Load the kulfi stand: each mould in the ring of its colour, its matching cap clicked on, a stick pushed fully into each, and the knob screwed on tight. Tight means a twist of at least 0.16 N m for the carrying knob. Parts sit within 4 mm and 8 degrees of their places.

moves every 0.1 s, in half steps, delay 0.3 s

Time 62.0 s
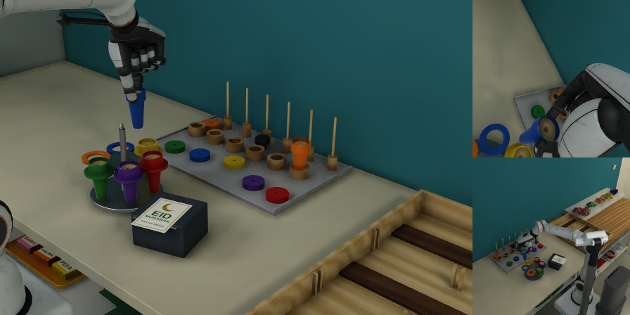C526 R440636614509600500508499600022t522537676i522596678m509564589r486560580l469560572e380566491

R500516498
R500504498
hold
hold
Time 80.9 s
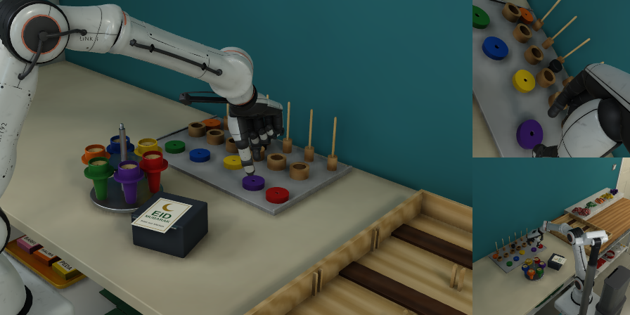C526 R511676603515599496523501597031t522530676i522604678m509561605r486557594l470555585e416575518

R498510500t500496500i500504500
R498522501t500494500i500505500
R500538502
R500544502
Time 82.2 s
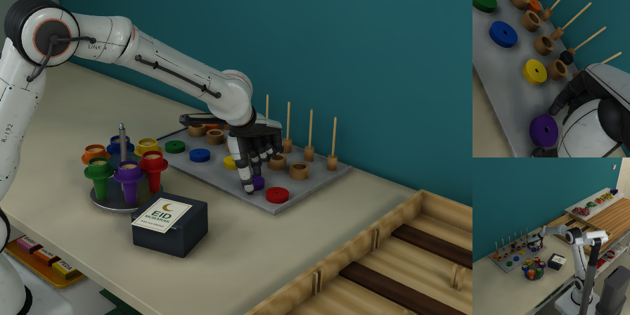C526 R511687603516599496523500597040t521524676i522608678m509561605r486557594l470555585e419577521

R499488498t502518497i502483497m500500495r500500496l501501496
R499474498t502525495i503476495r500500496
R498464500m500500495r500500496l501501496
R498468500t501523495i502477495m500500496r500500496l501501496
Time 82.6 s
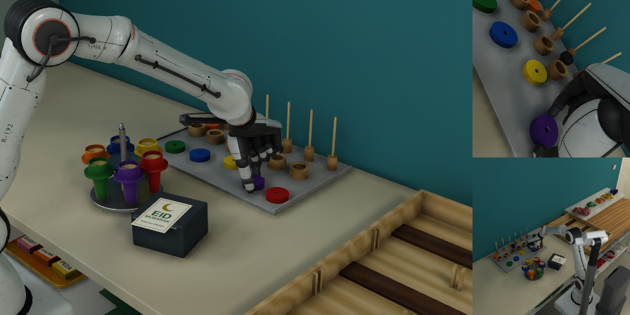C526 R511687603516599496523500597030t522531676i522602677m509561604r486557593l470555584e419577521

R498480501m500500496r500500496
Rm500500496r499501496l500501497
Rm500500496r499501496l500501497
Rt501520495i502481495m500500496r500501496l500501497
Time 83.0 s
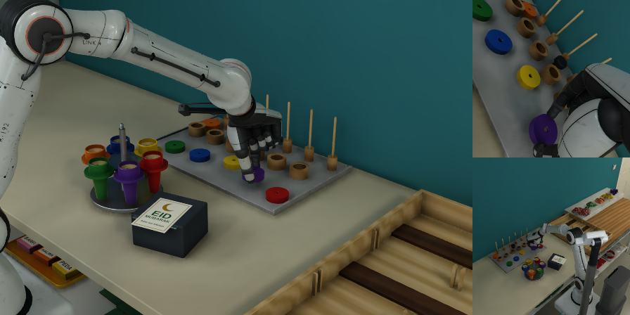C526 R511681603517599496523500597026t522533676i522600678m509562598r486557587l470557579e417575519

Rt498483505i497517505m500501507r500499507l501498507
Rt498479506i497520506m500500511
Rt499475505i498524504m500500509
Rt500482501i499516501m500501505r500500503l500500503
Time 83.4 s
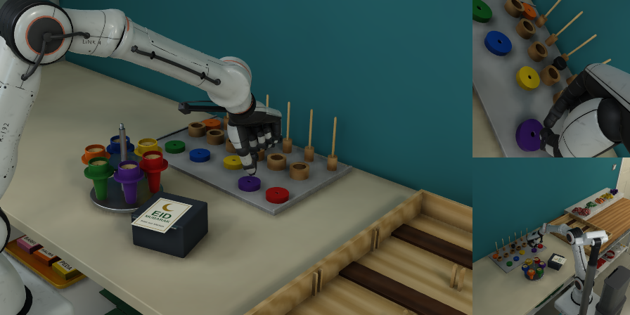C526 R511680604516599496523500597000t523557671i524577672m509561592r486558583l470558575e417575519

Rm500500503r500500503l500500502
Rr500500502
Rt500498500
hold
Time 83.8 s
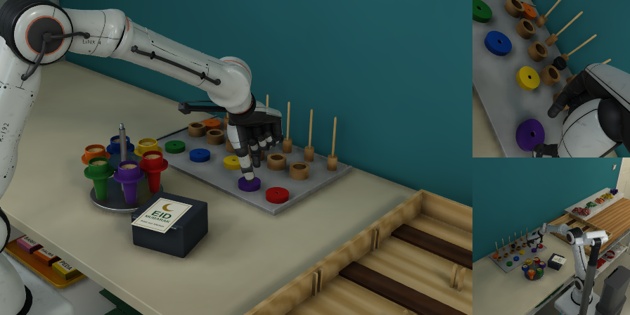C526 R511680604516599496523500597035t521528677i521606678m509562604r486557592l470556584e417575519

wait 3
R495502495
R492508492
R492522492
R494534492
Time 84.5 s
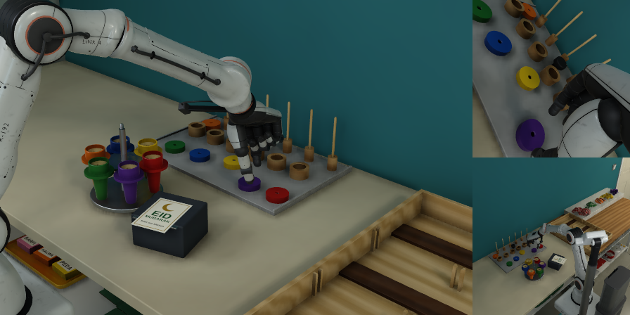C526 R510680604516599496523500597040t521524677i521608679m509561605r486557594l470556585e417575519

R495532495
R497520497
hold
R500506498
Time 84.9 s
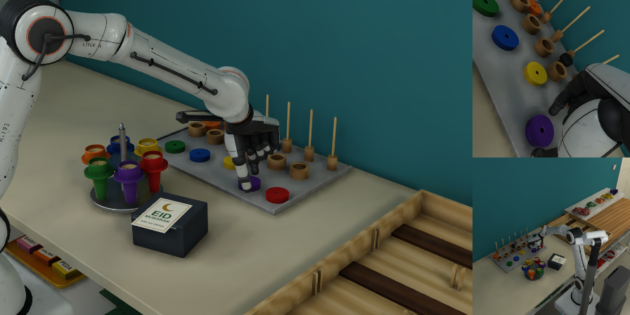C526 R509686602516599496523500597040t521524677i521608679m509561605r486557594l470556585e417576519

Ri500500499
hold
Rt500504500i500496500
Rt500509500i500490500
Rt500505500i501497500
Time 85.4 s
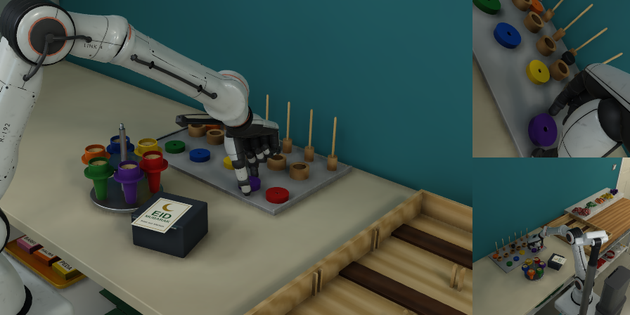C526 R509687602516599496523500597040t521524677i521608678m509561606r486557594l470556585e418576520

R499506498t501515498i502487498m500500496r500501497l500500497
Rt502525495i503479495m500499495r500500496l501500496
Rt503527494i503477495r500500496
R498504500t503524495i502478495m500500495r500500496l501501496
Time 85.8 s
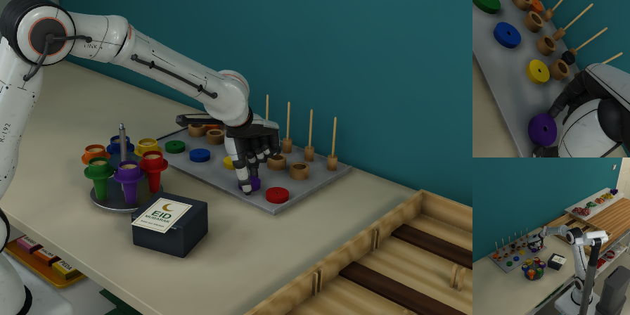C526 R509687602516599495523501597033t521528677i522603678m509561605r486557594l470556585e418576520

R498498500m500500495r500500496
R498490500r500500496l501501497
R498476500m500500496r500501496l500501497
R498466500m500500496r500501496l500501497
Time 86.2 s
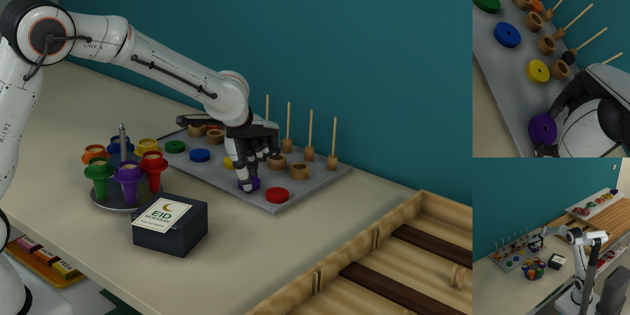C526 R509687602516599496523500597026t520533676i522599677m509561599r486557588l470556580e418576520

R498470500
R498480500m500501497r499501496l500501497
R499490498
hold
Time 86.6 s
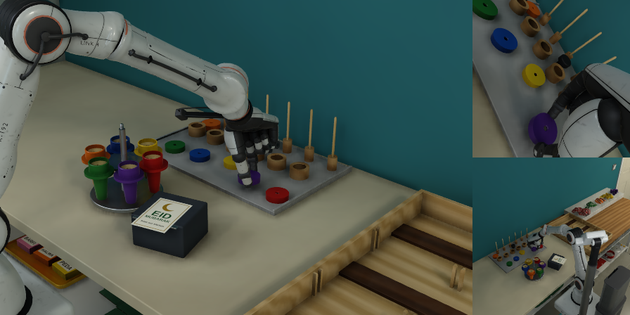C526 R509682602517599496523500597026t521533676i521600677m509561593r486558584l470558576e416575519

Rm500502498r500502499l500501499
hold
R498496500
R496488499i503477494m500501499r499502499
R491476496500496500500
R472466489500490500500
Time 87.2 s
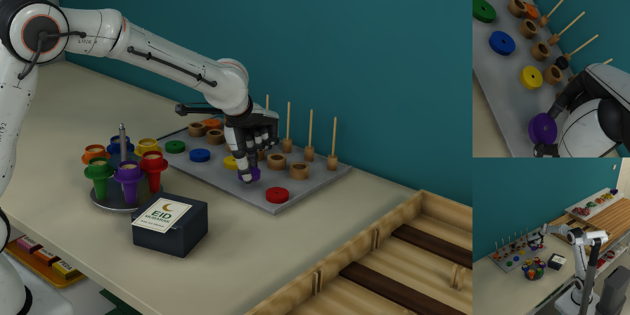C526 R509681602516599496523500597027t521533676i521600677m509563590r486560580l469559573e416575518

R450462479500482500500
R431458470500476500500
R420454465500470500500
R414454464500468502500
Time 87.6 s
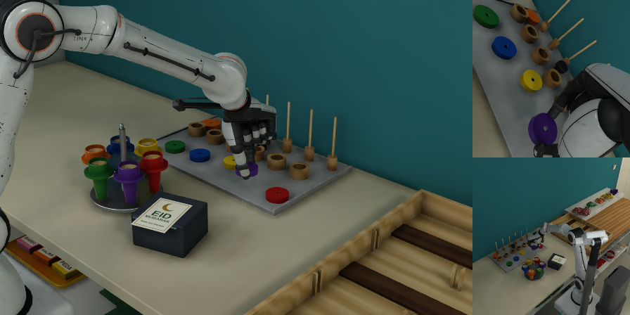C526 R506676602517599496520500598028t521533676i521599677m509564589r485561580l469560573e413573516

R410454465499468504500
R412452465499468504500
R418452467499468504500t501523494
R418452467497466503500
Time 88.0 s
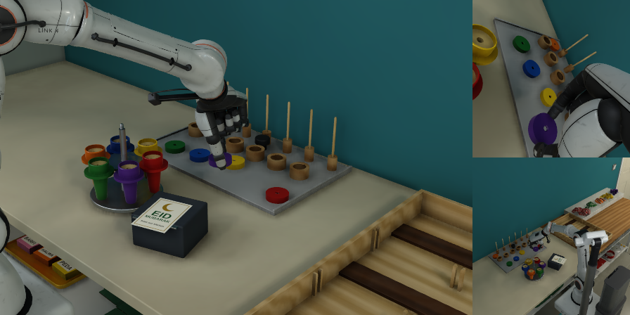C526 R487666594519598501495499600028t521533676i521599677m509564589r485561580l469560573e397567505

R418456467497468503500
R415458468497468505500
R415460468497468505500
R413464468497466505500
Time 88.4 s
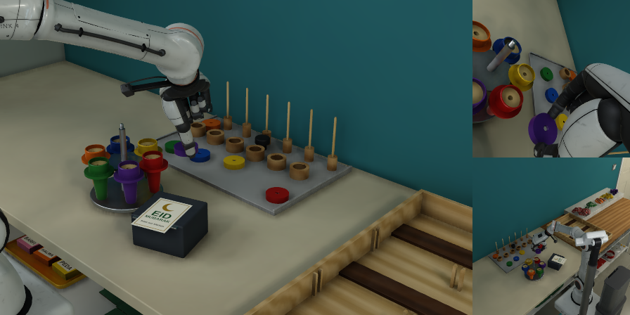C526 R471657589519598506474499597027t520533676i521600677m509564589r485561580l469560573e387566499

R415476470497468505500
R436510478499476504500
R462542486499486504500
R485544494
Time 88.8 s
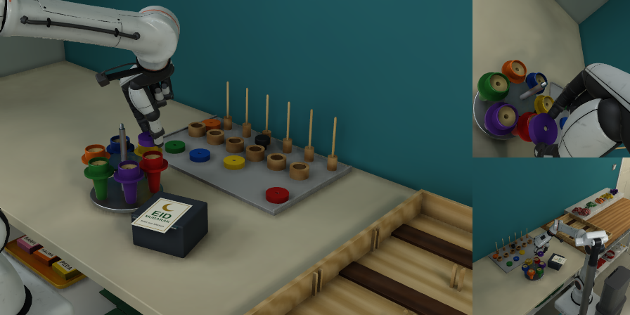C526 R449647581516598510449500586027t520533676i521600677m509564589r485561580l469559573e374567490

R496526499
R500512500
hold
hold
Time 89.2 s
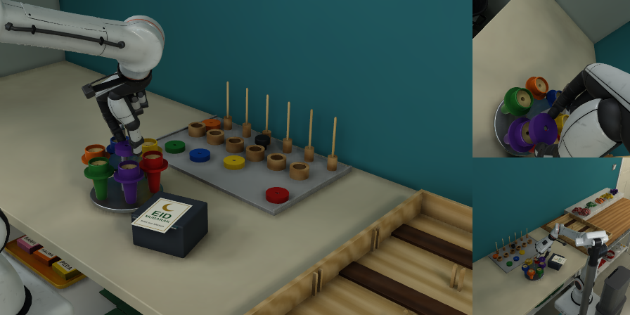C526 R442653579515598511441500581027t520533676i521600677m509564589r485561579l469560573e373567490

hold
R502508500500500502500
R501518502499500504500
R503530503
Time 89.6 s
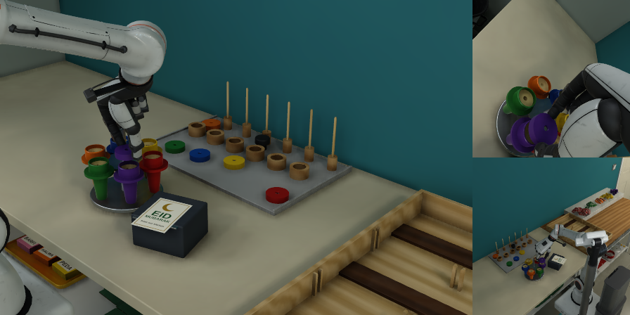C526 R442655579514598511441500581027t520533676i521600677m509564589r485561579l469560573e374567490

R503536503500500502500
R501532502
R500524500
R498518500
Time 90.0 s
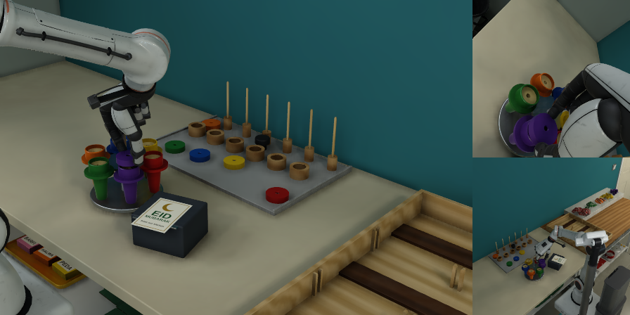C526 R442660580512599510441499581027t520533676i521600677m509564589r485561579l469560573e376567492

R500518500
R502518500
R502514500t503524495i503479495
R500504500
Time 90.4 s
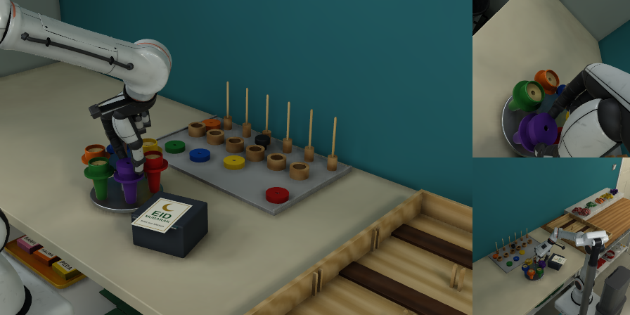C526 R442664580511599510441499581028t520533676i521599677m509564589r485561579l469560573e378566493

R500494498
R500486498
R502480499
R500484498
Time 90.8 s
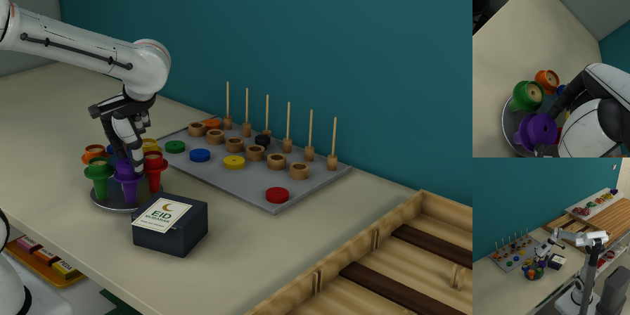C526 R442664580512599510441499581028t520533676i522599677m509564589r485561579l469560573e378566493

R500492498
hold
hold
hold
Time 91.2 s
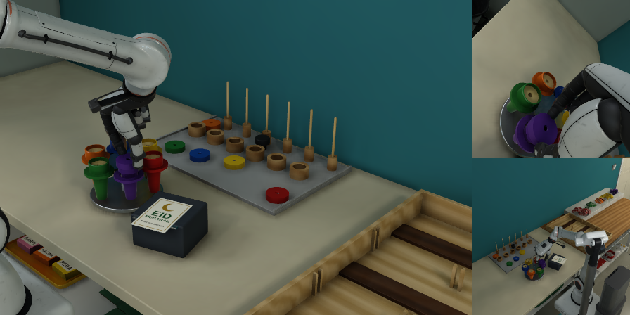C526 R442661580512599510441499581027t520533676i522599677m509564589r485561579l469560573e377567492

hold
R500502500
R500506500
R498508500
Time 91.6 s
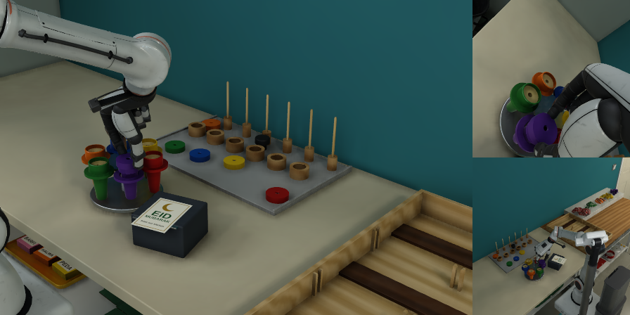C526 R442661580512599510441499581027t520533676i522599677m509564589r485561579l469560573e377567492

R496506499
R498502500502500500500
hold
hold
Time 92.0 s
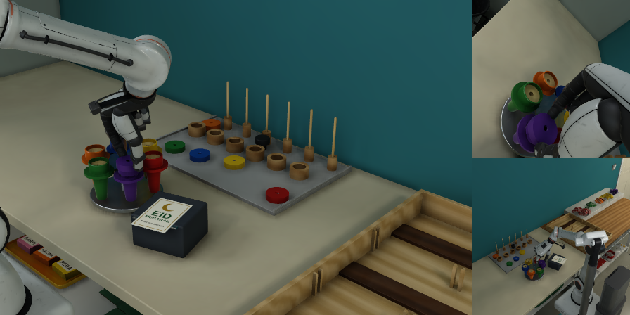C526 R442662580512599510441499581027t520533676i522599677m509564589r485561579l469560573e377566493

hold
Rt501512498i501489498
Rt500501500i500499500
Rt500499500i500501500
Rt500499500i500502500
Rt500498500i500502500
Rt500498500i500502500
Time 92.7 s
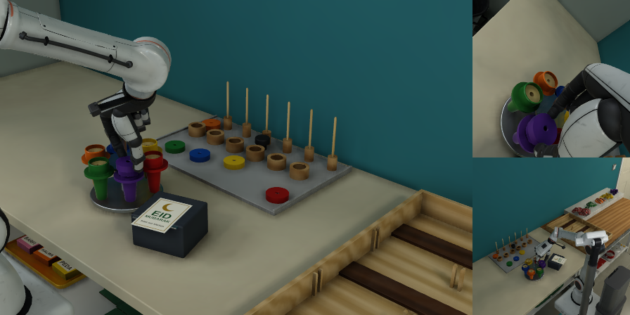C526 R442662580511599510441498581030t520531676i521601678m509564589r485561579l469560573e377566493

Rt501494500i500504500m500498506r500497504l501498503
Rt501496500m500497510r501496505l500498504
Ri500503500m500497511r500497509l501497508
Rm500500509r500499506l501499504
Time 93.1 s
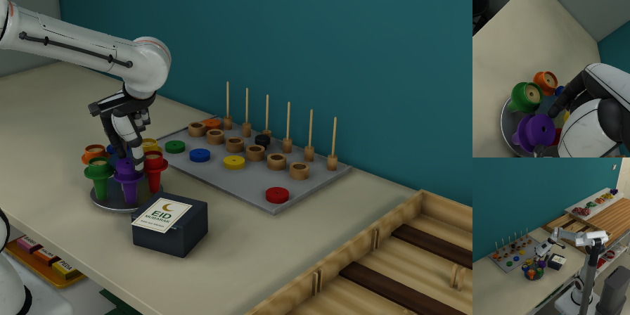C526 R442662580511599511441498581034t520529676i521604678m509564590r485560580l469559573e377566493

Rm500501506
Rm500501504r500500503l501500502
Rr500500503
Rm500500502r500500503l500500502
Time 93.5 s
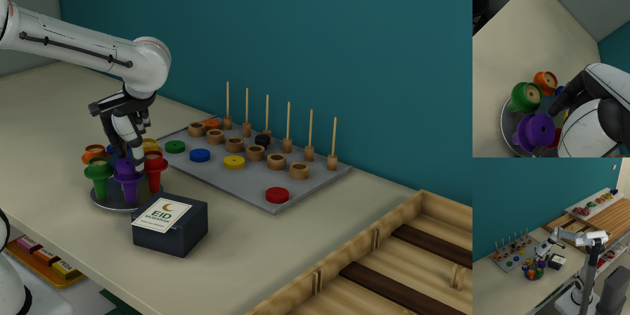C526 R442662580511599511441498581037t521526676i521607678m509562603r486557588l469557580e377566493

Rr500500503l500500503
R499494498
R499486498r500500502
R500468500l501499501
R502446499
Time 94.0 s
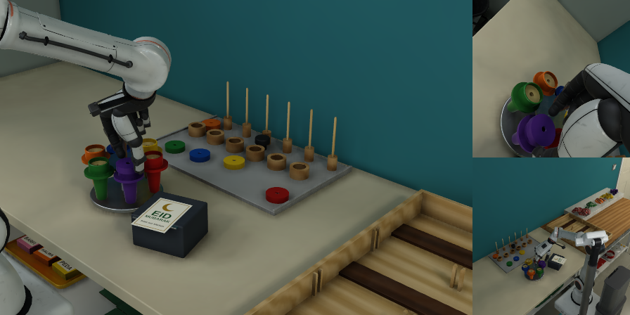C526 R442662580511599511441498581037t521526676i521607678m509562605r486557592l469556582e377566493

R502426500
R500410508
R505418528498506501500
R513438555498514501500
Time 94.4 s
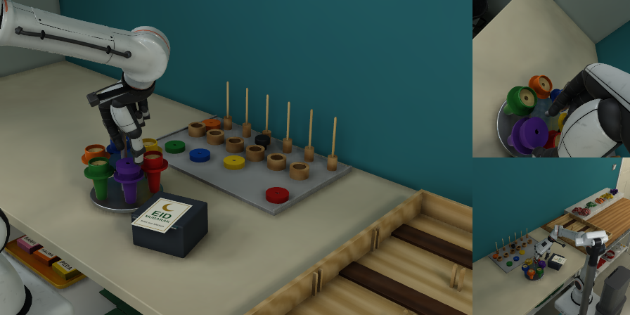C526 R442656580512599511441498581037t521526676i521607678m509562606r486557594l470555585e375567491

R518478577499518504500
R521514588499520504500
R523538588500522502500
R524548586502522500500
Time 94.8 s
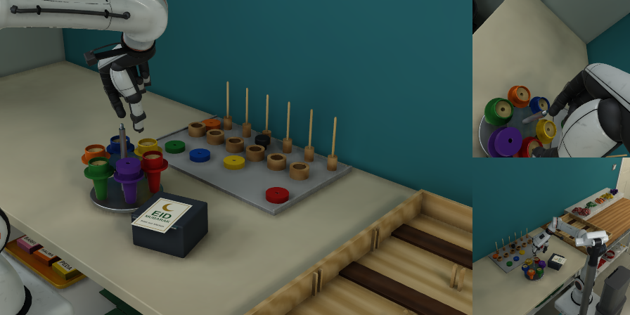C526 R443639586512599509445499584037t521526676i521607678m509562606r486557594l470555585e376567491

R522548584504522499500
R525548583504522499500
R526546585504522499500
R526550587504522501500
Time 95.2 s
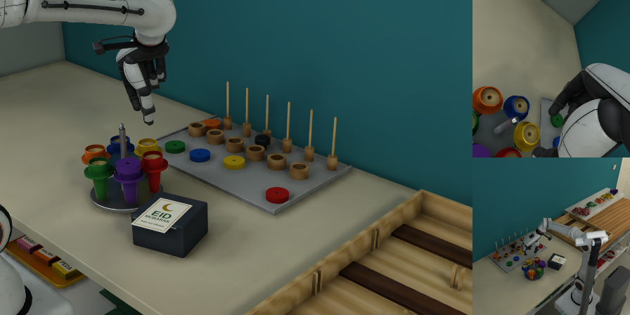C526 R449647607510599504461500592037t521526676i521607678m509562606r486557594l470555585e389566503

R523550588502522500500
R521548590502522499500
R519548589504522499500
R519548587504522499500
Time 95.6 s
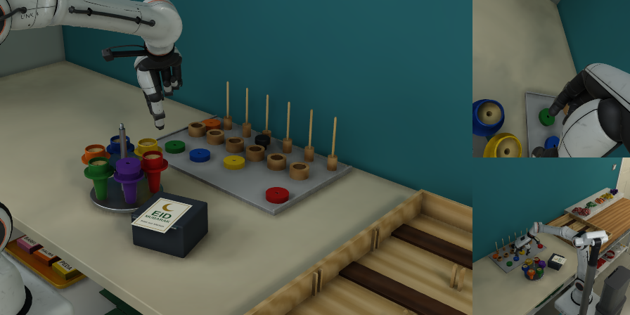C526 R454657626509600502477500597037t521526676i521607678m509562606r486557594l470555585e399569516

R518548577504518499500
R513546563504516499500
R508540541503512497500
R503528519
